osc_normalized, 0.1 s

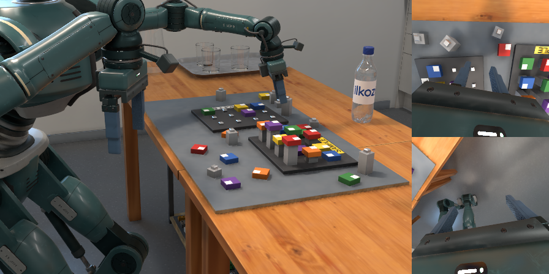R 355 -324 974, 0 0 -100, 0 -100 0, 110. L 560 435 834, 23 7 -97, 29 -96 0, 43. Base. Camera 678 -1183 1308, -20 92 -35, 98 21 0

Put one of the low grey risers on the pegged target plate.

[0.000, 0.000, 0.000, 0.000, 0.000, 0.000, -1.00, 0.149, -0.007, -0.034, 0.009, -0.045, -0.037, 0.22, 0.000, 0.000, 0.000]
